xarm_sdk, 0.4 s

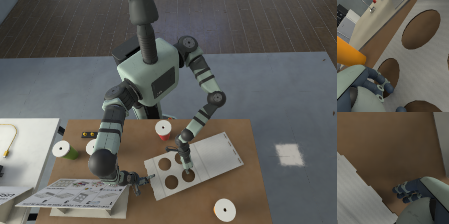R 332 -337 59, 35 79 -51, -20 -47 -86, 81, tips 13 -10 103, 18 89 104, 3 89 105, -11 90 102. L 419 -147 30, -1 -1 -100, -91 41 0, 16, tips 14 -19 91, 14 -58 92, 5 -38 52, -8 -36 47. Base. Camera 555 -338 1106, -38 31 -87, 70 72 -5
right.set_servo_cartesian([332.3, -336.5, 59.4, -120.3, -0.4, -23.6])
right.set_gripper_position(850)
right.move_thumb(12.5, -10.3, 103.3)
right.move_index(17.7, 89.0, 104.3)
right.move_middle(3.3, 89.5, 105.3)
right.move_ring(-10.5, 89.9, 102.2)
left.set_servo_cartesian([419.2, -146.6, 30.1, 179.9, -0.5, -114.0])
left.set_gripper_position(173)
left.move_thumb(14.2, -19.0, 91.1)
left.move_index(14.4, -57.9, 91.7)
left.move_middle(5.3, -38.0, 52.3)
left.move_ring(-8.5, -36.1, 46.8)
base.move(0.0, 0.0, 0.0)

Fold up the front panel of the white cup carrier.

right.set_servo_cartesian([336.1, -329.7, 59.9, -120.3, -0.4, -23.6])
left.set_servo_cartesian([419.3, -146.9, 32.5, 179.8, -0.5, -114.0])
left.set_gripper_position(12)
left.move_thumb(15.0, -31.7, 85.7)
left.move_index(16.6, -44.8, 85.6)
left.move_middle(5.4, -38.1, 52.2)
base.move(-0.1, 0.1, 0.0)
